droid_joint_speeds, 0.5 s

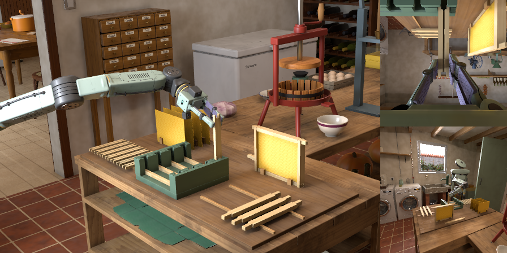R joints 27 111 -114 52 -124 80 -90, 1001 -228 1038, 43 -80 -42, 88 47 0, 23. Torso joints 615. Base. Camera 645 -1891 1583, 16 94 -31, 98 -18 -5

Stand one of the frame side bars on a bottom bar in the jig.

[0.02, -0.08, -0.05, 0.08, -0.05, -0.02, 0.13, 1.00, 0.000, 0.000, 0.000, 0.000]
